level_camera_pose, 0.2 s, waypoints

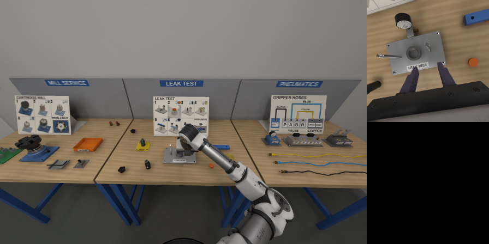R 20 531 468, -1 93 37, 100 1 -1, 46. Base. Head 0 35. Camera 619, 0 57 82, 100 0 0
R505633367499593537600501499046 B500500500 E500500

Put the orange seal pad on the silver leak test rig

R519636367499597523600501499046
